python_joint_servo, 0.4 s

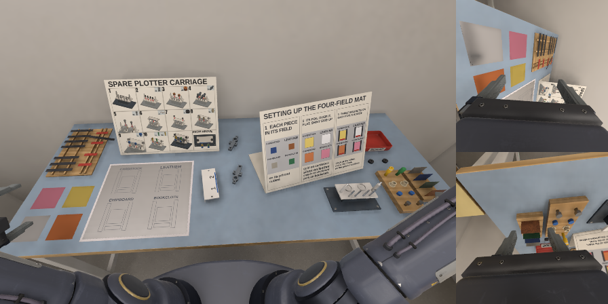R joints 55 38 -36 61 56 69 -100, 317 -741 82, 54 0 -84, 0 100 0, 65. L joints 50 13 -30 108 75 59 -41, 326 572 130, 82 0 -57, 57 0 82, 110. Torso joints 515. Base. Head -3 50. Camera 48 -5 665, 64 -3 -77, -5 -100 0
right.servo_j([0.968, 0.671, -0.637, 1.070, 0.980, 1.197, -1.753])
right.gripper.move(0.065)
left.servo_j([0.878, 0.233, -0.520, 1.885, 1.317, 1.022, -0.722])
left.gripper.move(0.110)
torso.move(0.515)
base.move(0.000, 0.000, 0.000)
head.move(-0.054, 0.871)

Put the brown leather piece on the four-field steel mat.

right.servo_j([0.973, 0.698, -0.628, 1.048, 0.987, 1.188, -1.748])
left.servo_j([0.880, 0.234, -0.521, 1.884, 1.317, 1.024, -0.723])
